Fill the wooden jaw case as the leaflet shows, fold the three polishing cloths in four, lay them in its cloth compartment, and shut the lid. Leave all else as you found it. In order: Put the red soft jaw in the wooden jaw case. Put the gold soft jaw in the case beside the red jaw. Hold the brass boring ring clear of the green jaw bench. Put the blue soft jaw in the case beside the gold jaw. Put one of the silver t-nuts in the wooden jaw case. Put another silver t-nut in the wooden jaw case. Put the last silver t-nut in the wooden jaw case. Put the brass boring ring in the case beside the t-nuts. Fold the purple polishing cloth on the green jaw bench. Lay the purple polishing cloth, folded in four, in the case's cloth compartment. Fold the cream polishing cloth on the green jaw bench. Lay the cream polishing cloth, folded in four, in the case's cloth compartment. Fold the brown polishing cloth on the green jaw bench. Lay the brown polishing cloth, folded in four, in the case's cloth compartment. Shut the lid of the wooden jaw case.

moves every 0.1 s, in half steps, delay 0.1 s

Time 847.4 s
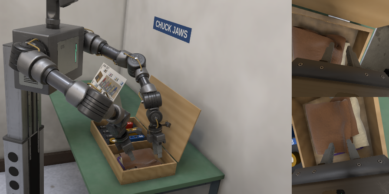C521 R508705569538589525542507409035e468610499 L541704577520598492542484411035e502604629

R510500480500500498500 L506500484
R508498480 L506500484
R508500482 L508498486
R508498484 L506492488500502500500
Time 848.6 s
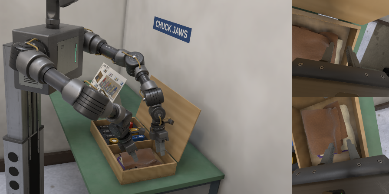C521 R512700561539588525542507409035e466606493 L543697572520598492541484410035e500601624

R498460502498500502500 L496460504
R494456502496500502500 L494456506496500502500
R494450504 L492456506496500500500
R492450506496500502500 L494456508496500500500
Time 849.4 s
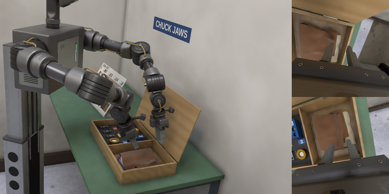C521 R510683562538590522542505409035e468592493 L541682574519597487541480411035e506588634

R496482504 L496484502498500500500
R498490500 L500492502
hold
hold
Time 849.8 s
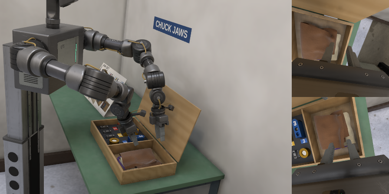C521 R509680563537590521542504409035e469588494 L541679574519597486541479411035e507586636

hold
R500500500500500500505 L498494504500502500505
L496486508
L496472514502506500500
L492462518502508500500
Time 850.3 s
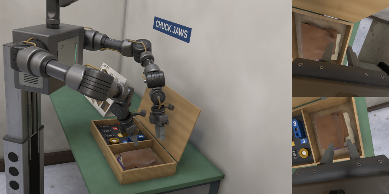C521 R510680562537590521542504409040e469588494 L540678575519597486540479411040e507585637

L492450522502512500500
L489444526504512502500
L489438528504514502500
L489438530504514502500
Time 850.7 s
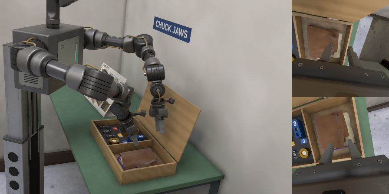C521 R510680563537590521542504409040e469588494 L539670579518597486534481408040e509578642

R502502502498500500500 L489438530504514500500
R504504504498500502500 L489438530504514500500
R510508506496500504500 L489438530504516500500
R514512508494500508500 L491440532504516500500
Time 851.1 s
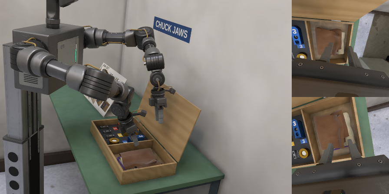C521 R510680563537591521542504409040e470588495 L537658584517598487526483405040e509569648

R518516512492498510500 L493440536506520500500
R522518514492498512500 L497442542508524500500
R522520514492500512500 L503442548510528500500
R524520511490500512500 L505444554510532498500
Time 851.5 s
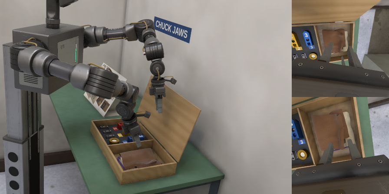C521 R513683565531593517542502409040e473589501 L536647591515598488513486402040e509560655

R522520512490500510500 L509446558510536496500
R522520512492500510500 L509448558512538496500
R518522512492500510500 L509446560512538496500
R514522508494500510500 L509444560512538498500
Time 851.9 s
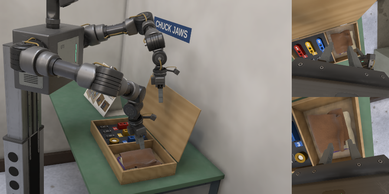C521 R517687567524596512542501409040e477590510 L537637601515598491491492401040e507552663

R510524506494500508500 L509446560512538498500
R508526504496500508500 L511448558512538496500
R508526506496500506500 L513452554512538496500
R508526504496500506500 L517458554512538498500
